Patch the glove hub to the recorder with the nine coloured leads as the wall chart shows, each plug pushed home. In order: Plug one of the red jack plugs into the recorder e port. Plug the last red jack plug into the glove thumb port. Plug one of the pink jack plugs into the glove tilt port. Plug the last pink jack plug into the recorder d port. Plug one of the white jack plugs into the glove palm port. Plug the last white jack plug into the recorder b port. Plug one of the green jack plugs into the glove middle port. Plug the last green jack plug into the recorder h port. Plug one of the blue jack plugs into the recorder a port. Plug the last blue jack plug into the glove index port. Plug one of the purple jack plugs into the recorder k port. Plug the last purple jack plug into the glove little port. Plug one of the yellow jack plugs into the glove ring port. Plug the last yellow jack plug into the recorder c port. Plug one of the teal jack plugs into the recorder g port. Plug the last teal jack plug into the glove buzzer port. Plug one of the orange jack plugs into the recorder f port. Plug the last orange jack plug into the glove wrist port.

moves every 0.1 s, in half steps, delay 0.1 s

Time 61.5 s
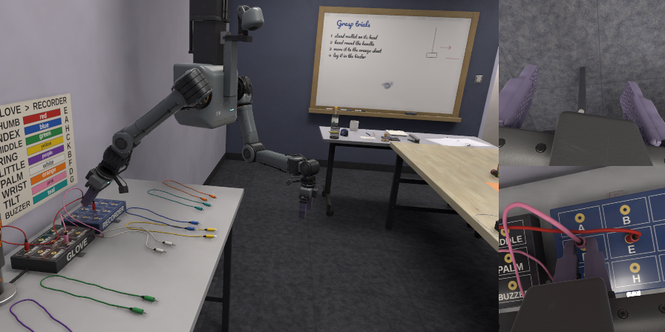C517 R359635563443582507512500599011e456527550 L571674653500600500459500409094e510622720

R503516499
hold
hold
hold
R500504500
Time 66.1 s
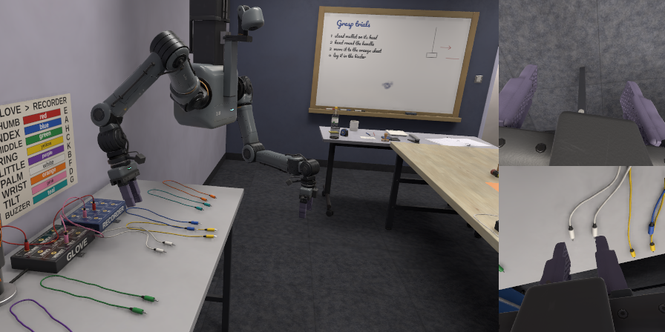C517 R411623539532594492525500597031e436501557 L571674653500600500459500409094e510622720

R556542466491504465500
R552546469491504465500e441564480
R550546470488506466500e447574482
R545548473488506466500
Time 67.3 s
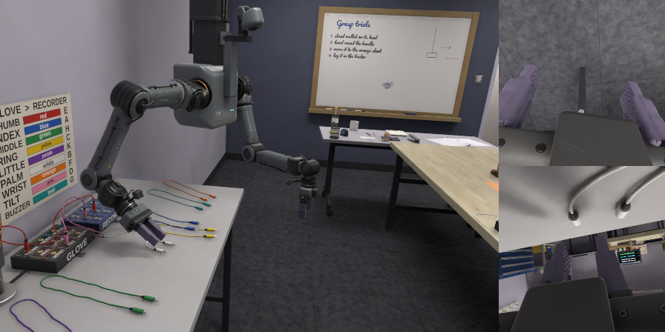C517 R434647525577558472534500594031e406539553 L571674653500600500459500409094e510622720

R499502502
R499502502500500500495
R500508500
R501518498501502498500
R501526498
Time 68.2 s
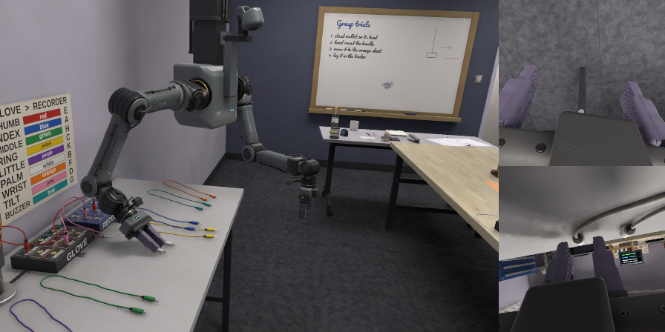C517 R434653524577557472535500594026e403545554 L571674653500600500459500409094e510622720

hold
R500500500499502502474
hold
R500500500500500500500
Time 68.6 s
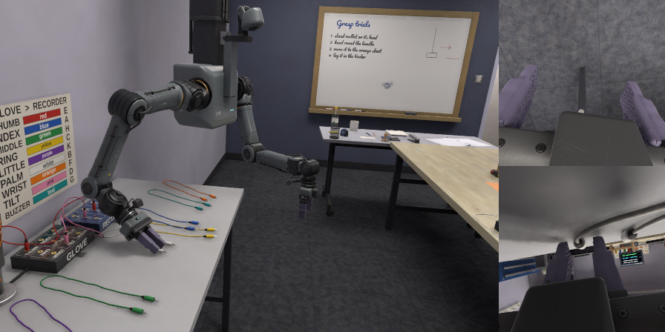C517 R434654524577557471535500594026e403546554 L571674653500600500459500409094e510622720

hold
hold
hold
hold
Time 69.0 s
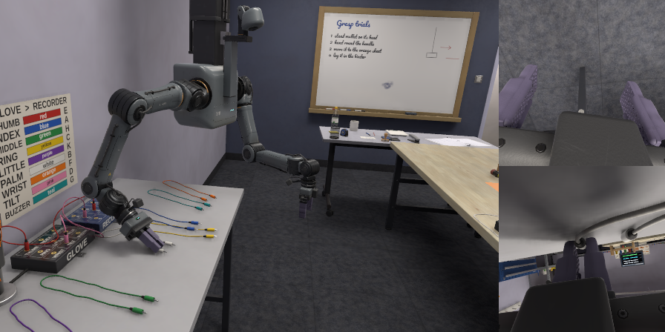C517 R434654524577557471535500594010e403546554 L571674653500600500459500409094e510622720

hold
R497488501501500503500
R496474501504500508500e523462489
R485456499506500519500
R474442502511500529500
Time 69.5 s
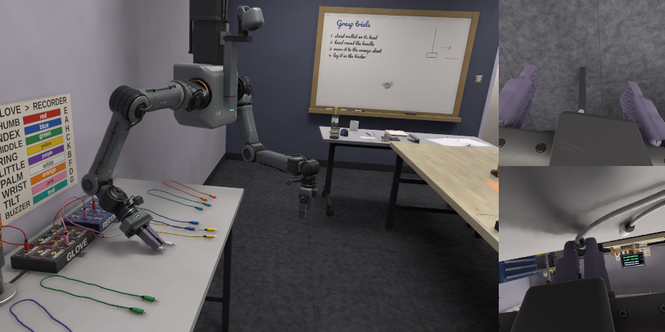C517 R433651525575560472536500593010e406541553 L571674653500600500459500409094e510622720

R463434504514500534500
R451436507514500534500
R442440508514500534500
R436444508513500536500
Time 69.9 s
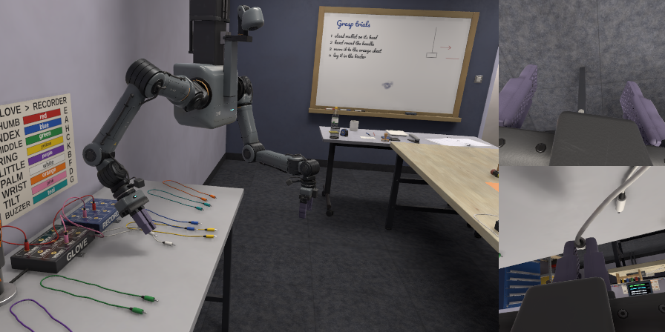C517 R425638525558578478536500593010e421520551 L571674653500600500459500409094e510622720

R430448506515500537500
R428452508515500537500
R423456508513500536500
R419462509513500536500
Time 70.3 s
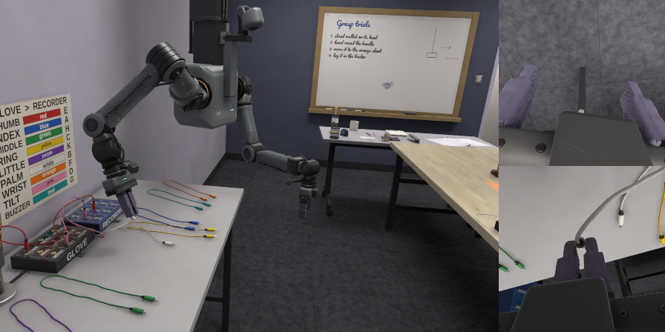C517 R410626527534593487536500593010e436509554 L571674653500600500459500409094e510622720

R417466510516500535500e537492504
R415470510516500535500e529500501
R411476508513500536500
R408484510513500536500
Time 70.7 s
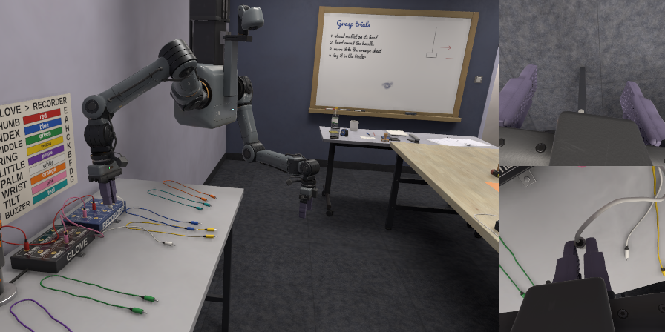C517 R394619529511599496536500593010e444507554 L571674653500600500459500409094e510622720

R408496511513500536500
R410510510513500536500
R417526510513500536500
R425542509515500537500
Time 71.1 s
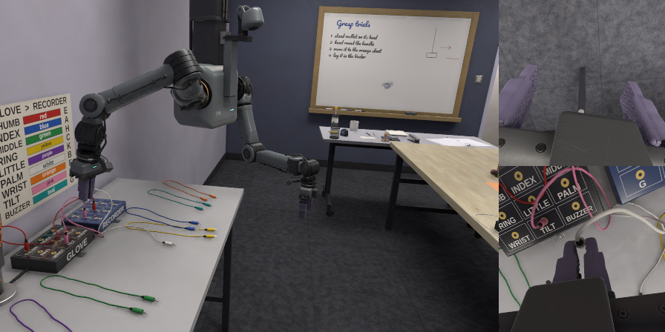C517 R371617531481598508536500593010e447515552 L571674653500600500459500409094e510622720

R441558508515500539500
R458566507511500535500
R473566506509500528500
R487558502508500522500
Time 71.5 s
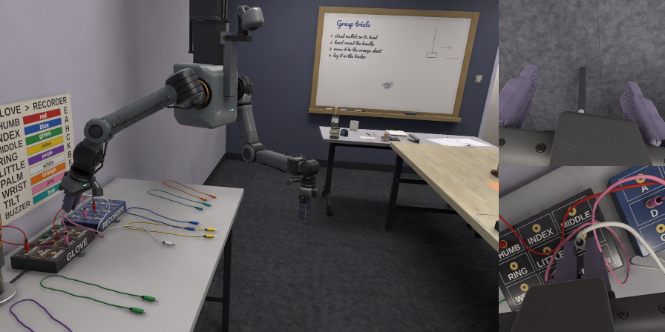C517 R358629533455588518537500593010e450529548 L571674653500600500459500409094e510622720

R496540501
R500526500e494512498
R501512498500500500500e492502499
Re498496499
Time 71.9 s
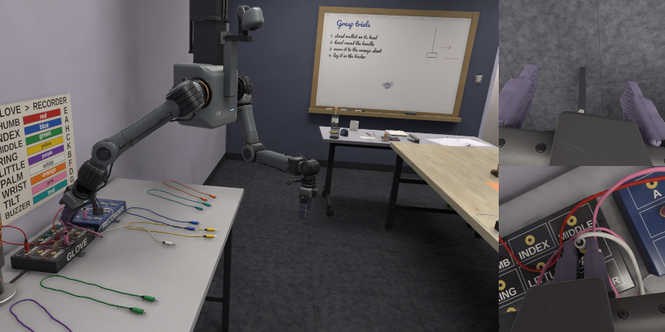C517 R355638534447582521537500593010e450537547 L571674653500600500459500409094e510622720

hold
hold
R500502500
hold
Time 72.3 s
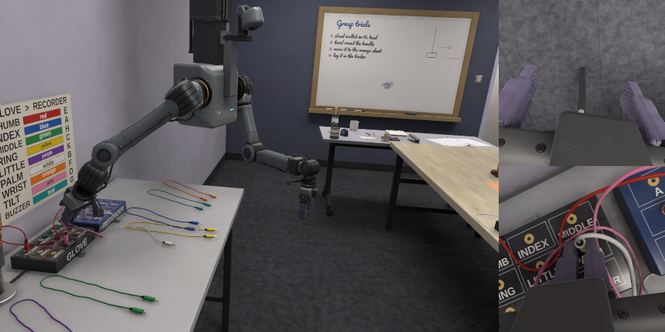C517 R356638534447582521537500593010e449536547 L571674653500600500459500409094e510622720

R500502500
R502506501
R502510501
R500512500
R500512500
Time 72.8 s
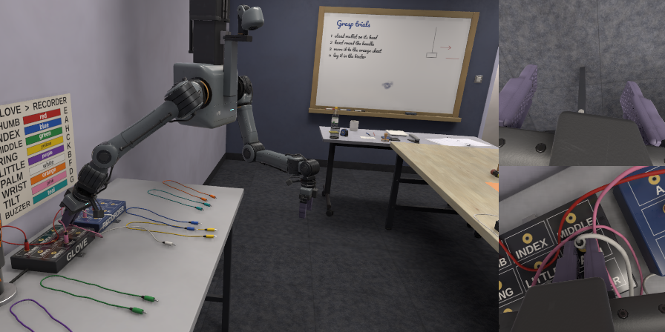C517 R356639534447582521537500593010e449537547 L571674653500600500459500409094e510622720

R500510500
R500512500
R500516500
R501516503
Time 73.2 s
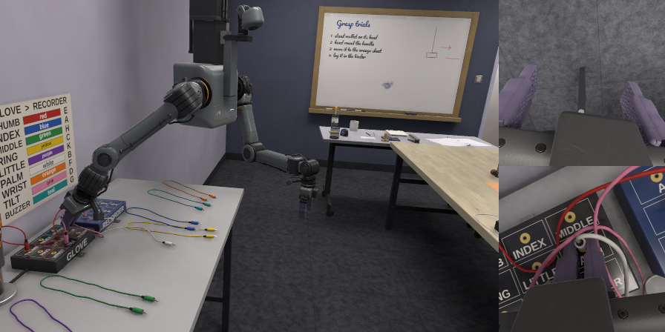C517 R356642533447582521537500593011e448538547 L571674653500600500459500409094e510621720

R505518504
R509518503499498496500
R511522504
R511522504500500494500
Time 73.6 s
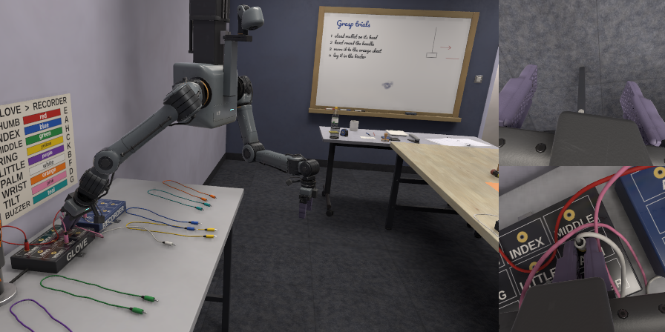C517 R356643533446581521536500593011e448539547 L570674653500600500459500409094e510621720

R511520506
R509514505500500494500
hold
hold
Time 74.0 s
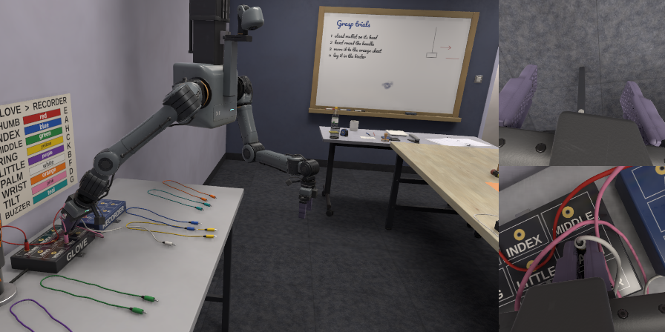C517 R356645533447582521536500593011e448540547 L570674653500600500459500409094e510622720

hold
hold
R505510504499500497500
R503506503501500498512
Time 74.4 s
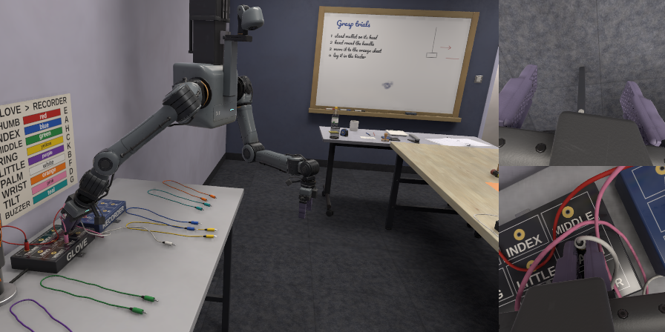C517 R356645533447582521536500593011e448540547 L570674653500600500459500409094e510622720

R503506503501500498500
hold
hold
R499502502
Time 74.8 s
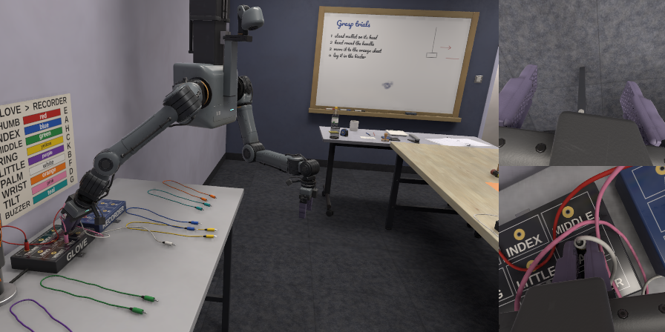C517 R356645533446582521536500593011e448540547 L571674653500600500459500409094e510622720

hold
R501496498
R503488499
R503474499499500502500
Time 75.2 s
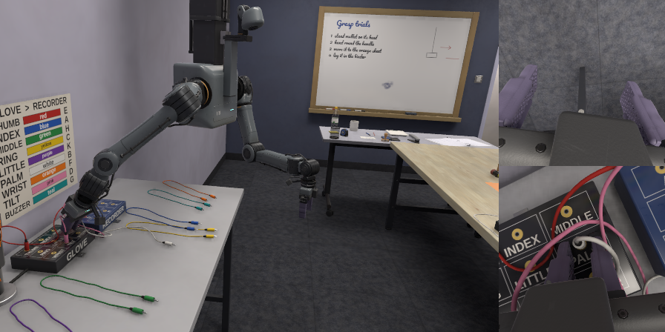C517 R356645534447582521536499593023e448540547 L571674653500600500459500409094e510622720

R507452498
R516438495499500497500
R527432496496500488500
R533432496494500479503e509434511
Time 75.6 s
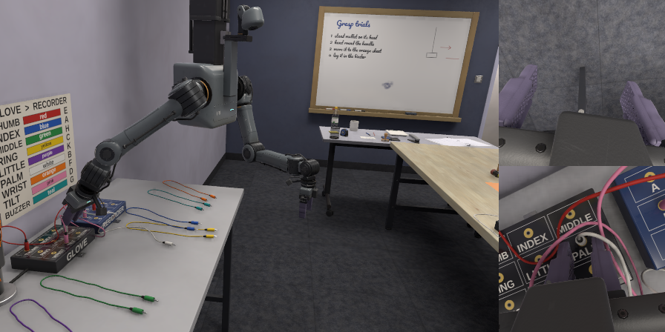C517 R358635533447582520536500593023e452535548 L571674653500600500459500409094e510622720

R543436497491500472500e499426515
R553442499488500466504e490424518
R564452498487500464500
R573464501487500464503
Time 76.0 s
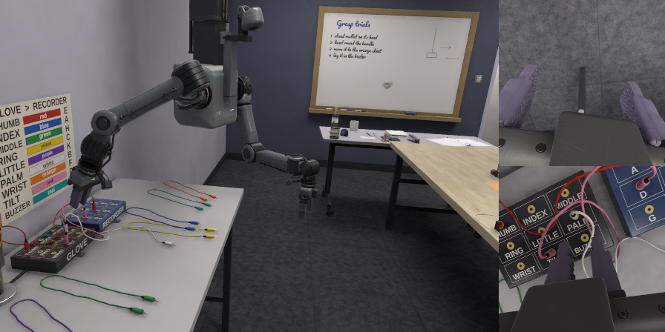C517 R368621532465593514536500593025e453519551 L571674653500600500459500409094e510622720

R581478504487500464500
R585490503487500464500
R587502504487500464500
R587512506487500462504
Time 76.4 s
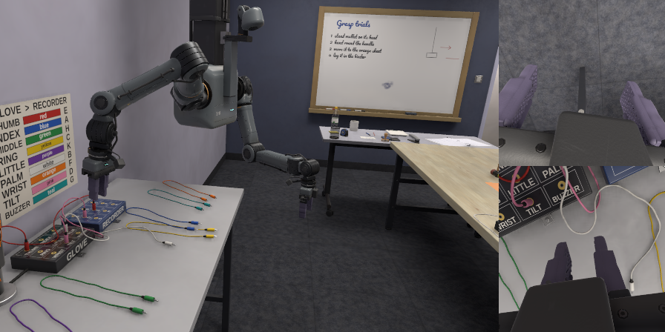C517 R385615533491600503535500594028e452507556 L571674653500600500459500409094e510622720

R585522505487500462500
R582528506487500464500
R580532508487500464500
R578536507487498464500e443508494
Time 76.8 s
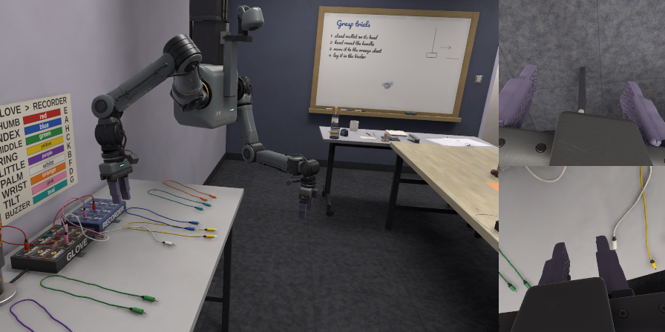C517 R404619534518598493535500594032e446503557 L571674653500600500459500409094e510622720

R574542506487498464500
R570544506487500464500
R567546508487500464500
R565548507487500464500
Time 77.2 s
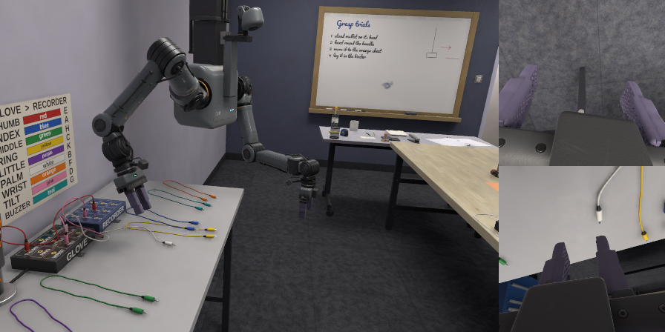C517 R419627535541590485535500594032e433507554 L571674653500600500459500409094e510622720

R559552505487500464500
R551554504487500464500
R539550504486500466500
R528542503489500469500
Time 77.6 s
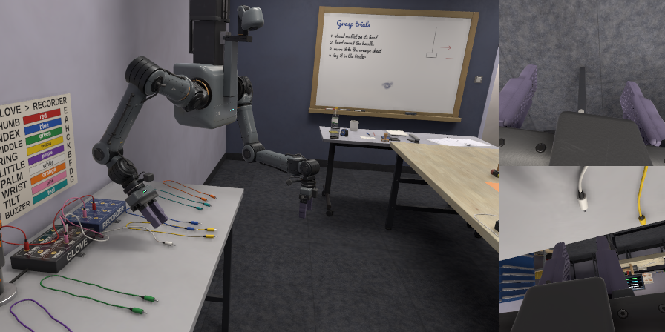C517 R434640536566571476535500594032e416523552 L571674653500600500459500409094e510622720

R516532501492500478500
R506520500
R502508501499500497500
R500502500
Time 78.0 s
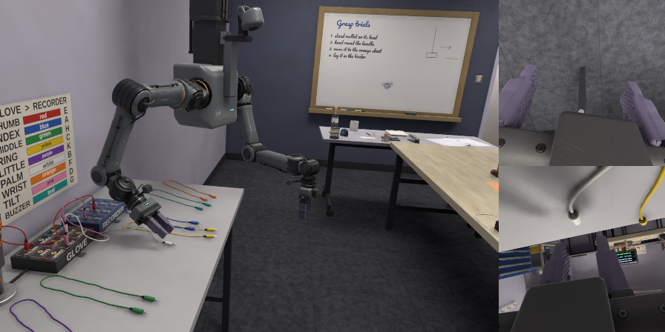C517 R438647537577558472534500594032e407538552 L571674653500600500459500409094e510622720

hold
hold
hold
R500508500500500500494
R501518498
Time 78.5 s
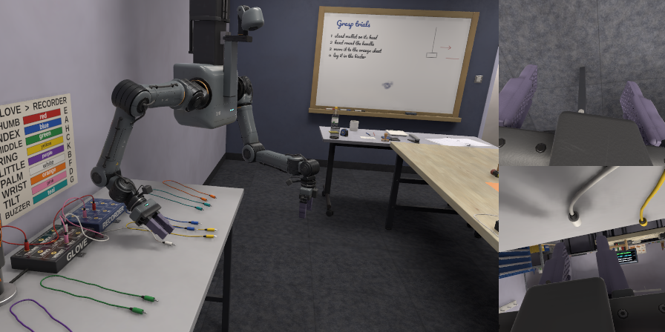C517 R438647537577557472534500594032e407538552 L571674653500600500459500409094e510622720

R501526498
R501528498
R501522498500502500500
R500514500
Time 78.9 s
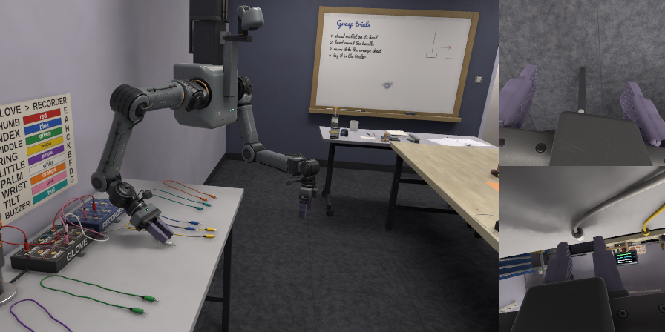C517 R438652536577557472534500594026e405543553 L571674653500600500459500409094e510622720

R500506500
hold
hold
R500500500500500500474
hold
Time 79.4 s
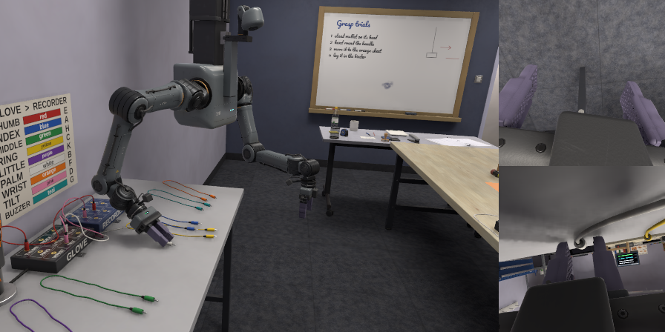C517 R438654536577557471535500594026e404544553 L571674653500600500459500409094e510622720

hold
hold
hold
hold
hold
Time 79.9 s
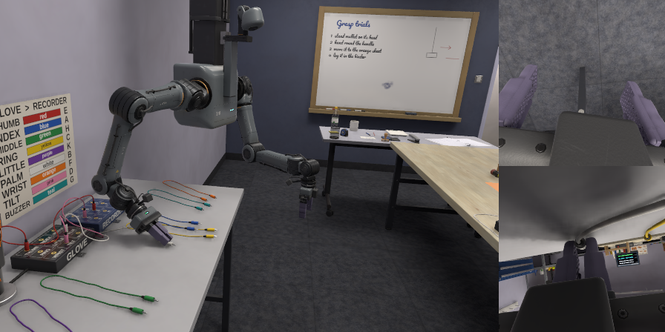C517 R438654536577557471535500594011e404544553 L571674653500600500459500409094e510622720

hold
R497490501501502504500
R495476503504504508500
R484456503508508515500
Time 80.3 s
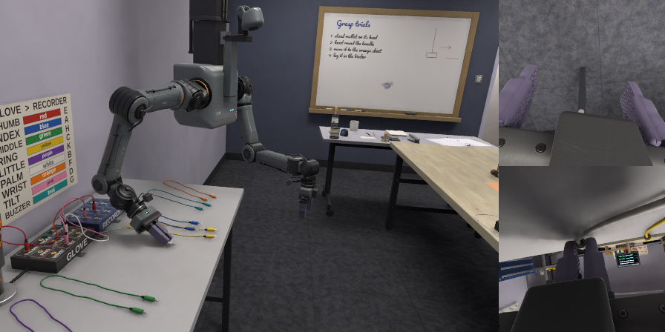C517 R438653537576558471536500593010e405543553 L571674653500600500459500409094e510622720

R472442508509512524500
R460438514512514527500
R451442520514516528500
R443446525516516528500
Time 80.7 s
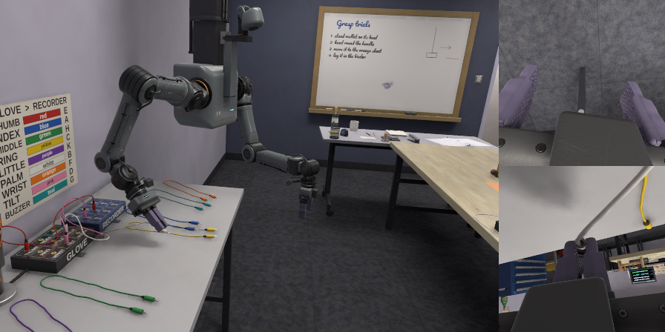C517 R432642538563571469544500590010e415525552 L571674653500600500459500409094e510622720

R438450528516516528500
R434454528518516527500e554442514
R431458530519516525500
R429462531519516525500
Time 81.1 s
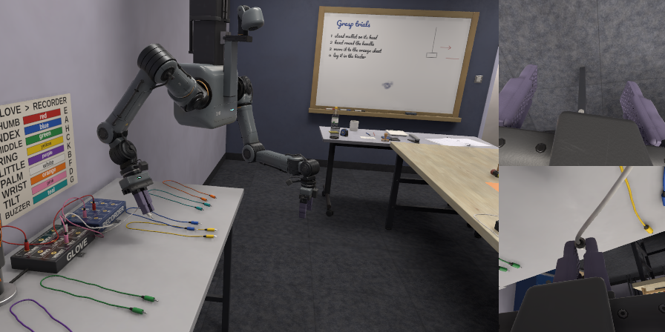C517 R419630544542586472555500584010e429509554 L571674653500600500459500409094e510622720

R427464535519516525500
R427466535521516526500
R425470534521516526500
R423474535522516524500
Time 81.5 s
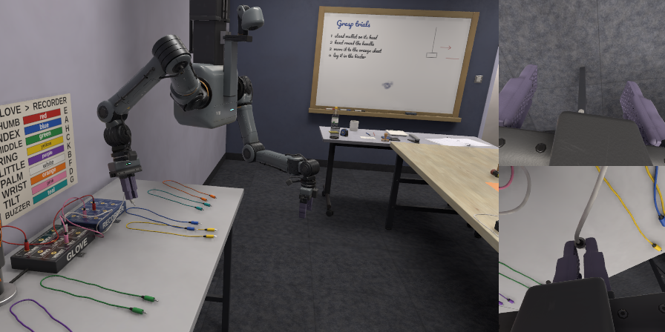C517 R405623551524595480564500577010e440504556 L571674653500600500459500409094e510622720

R422478539524516523500
R422482539524516523500
R420486539524516523500
R419492541525516521500
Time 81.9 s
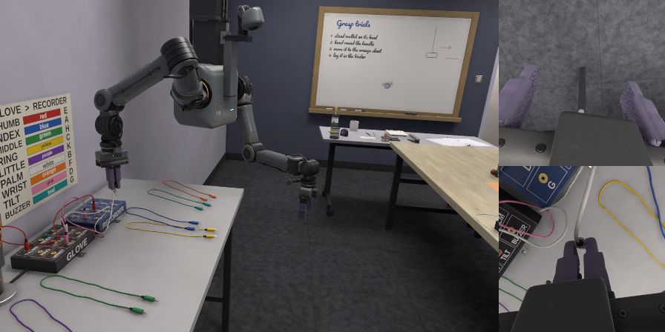C517 R385617560502600497574500567010e445505555 L571674653500600500459500409094e510622720

R421496541525516521500
R421506541525516519500e479530487
R423516540527516520500e468534487
R430528540528516518500
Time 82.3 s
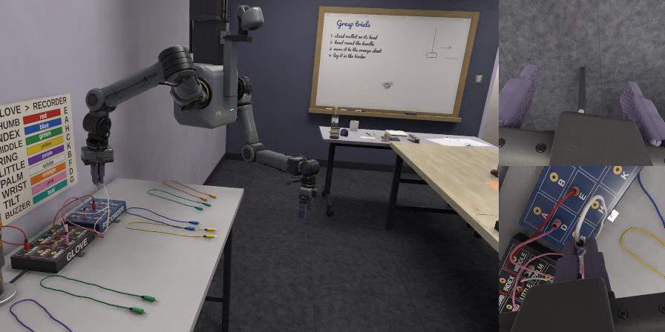C517 R367616569488598517582500557010e442512552 L571674653500600500459500409094e510622720

R437540536528516518500
R448554529528516518500
R461562523527516515500
R476562515522512511500
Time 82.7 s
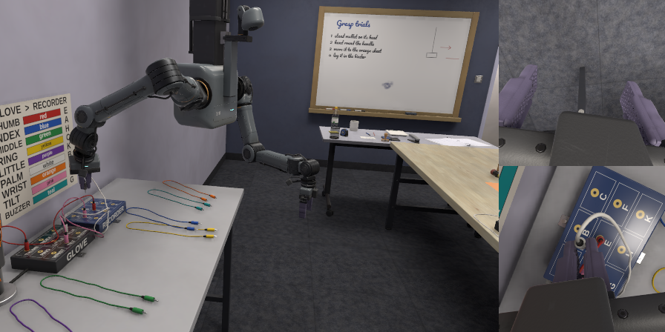C517 R353625577479589540589500546010e433522549 L571674653500600500459500409094e510622720

R489554509516508508500
R497540503509504505500
R500524500
R501512498
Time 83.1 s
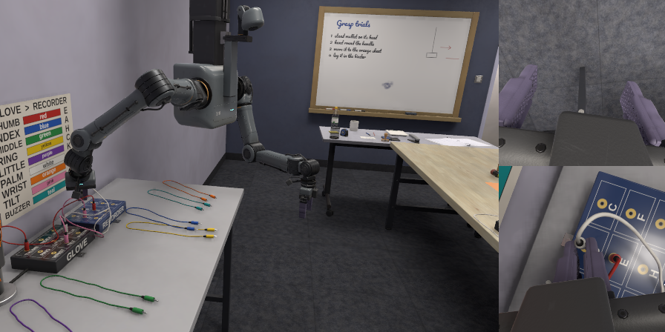C517 R350637580477582553592500540010e426530548 L571674653500600500459500409094e510622720

hold
R500500500
hold
hold
R502504501
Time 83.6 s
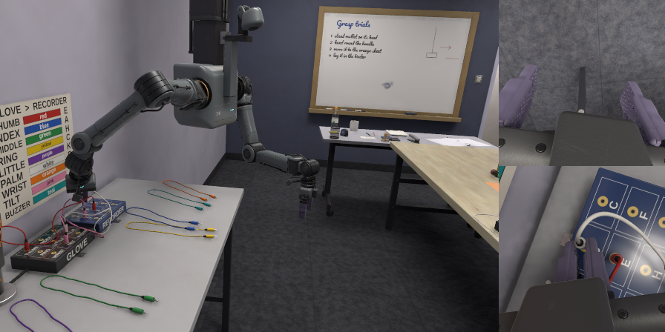C517 R350638580477582552592500540010e426530548 L571674653500600500459500409094e510622720

R502508501
R500510500
R500512500
R502512501
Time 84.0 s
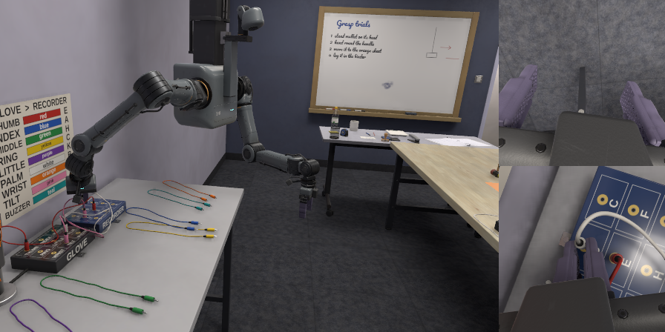C517 R350640580477582552592500540010e425531548 L571674653500600500459500409094e510622720

R502512501
R500512500
R500514500
R502514501499500497500
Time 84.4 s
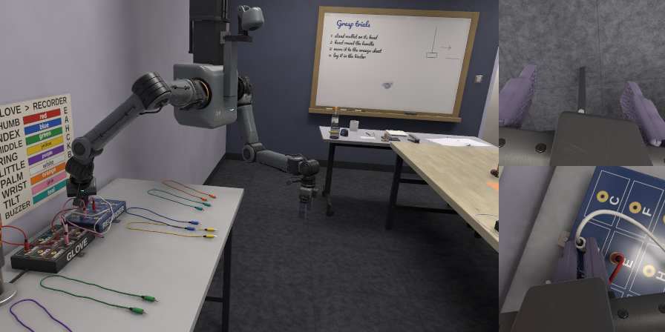C517 R350642579477582553592500540010e424532548 L571674653500600500459500409094e510622720

R504516499
R507516498497498497500
R509520499
R511518499
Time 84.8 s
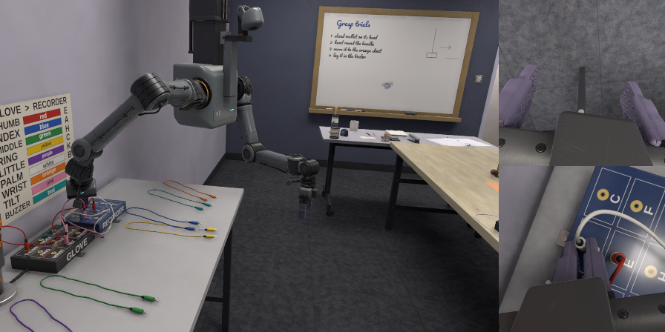C517 R350643579477582553592500540010e423532548 L570674653500600500459500409094e510622720

hold
R508510501
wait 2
R506506500
R502502501498500499513
hold
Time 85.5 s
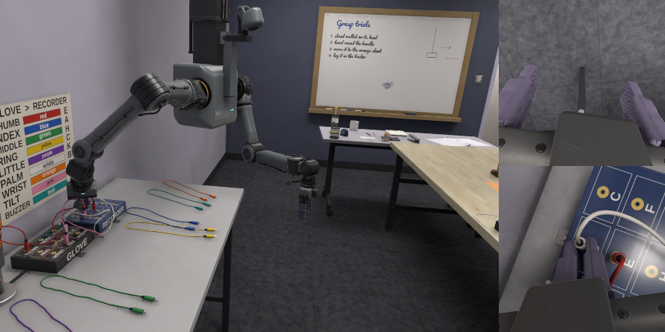C517 R350644579477582552591500541010e423533548 L570674653500600500459500409094e510622720

hold
hold
hold
hold
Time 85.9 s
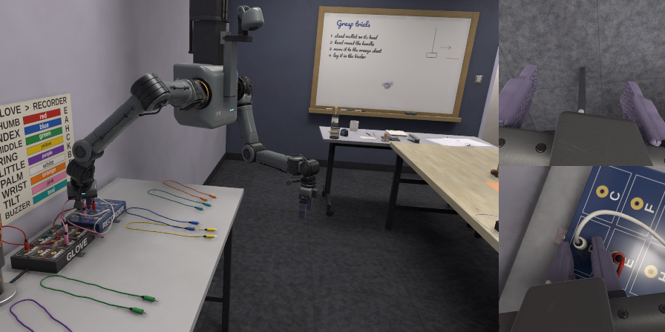C517 R350645579477583551591500541023e423533548 L571674653500600500459500409094e510622720

R500498500
R501484498
R503464492502500501500
R509440480
R517420468498500499500
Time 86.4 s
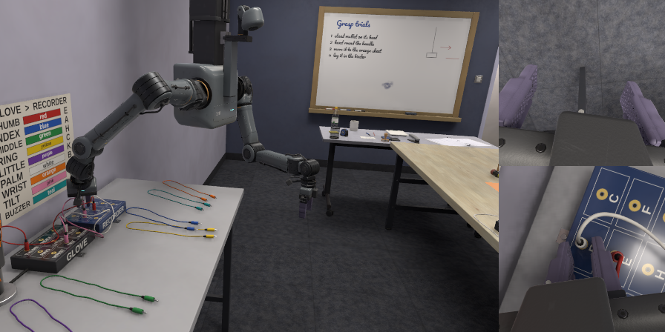C517 R351641579477582552591500541023e425531548 L571674653500600500459500409094e510622720

R530418449491498497500
R540426435484498492503
R549440423477496488500e530436518
R553454417472496484506
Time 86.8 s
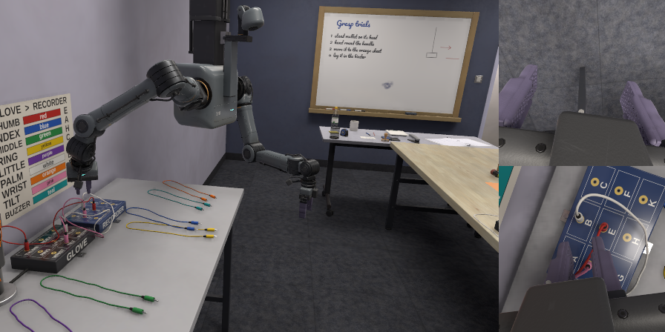C517 R357624568478586545591501542023e436520549 L571674653500600500459500409094e510622720

R556468409470496484500
R559478404469496485503
R562486403469496485500
R564494403470496484503
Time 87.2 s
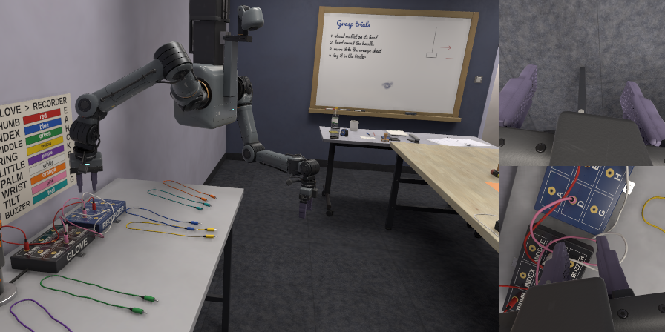C517 R369616548487596524589501545032e440508554 L571674653500600500459500409094e510622720

R564500403472494484500
R564504403470494484504
R564510403470496482500e478486508
R564514403470496482500e473492504
